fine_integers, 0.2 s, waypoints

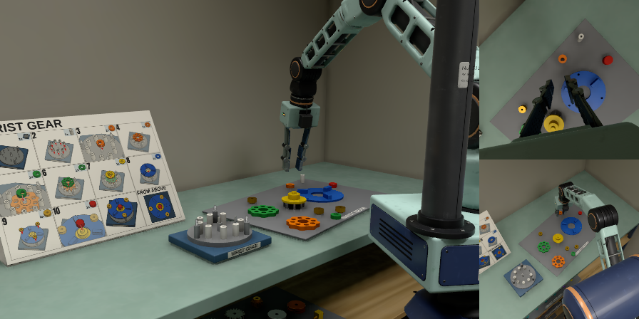R 680 165 99, 23 5 -97, 21 -98 0, 30. Base. Camera -691 492 386, 97 -12 -19, -12 -99 0
68036,16475,9864,-30757,-3186,-3728,2971,0,0,0

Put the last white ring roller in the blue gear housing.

71200,14775,9348,-30673,-3181,-4165,2971,-18,2,0
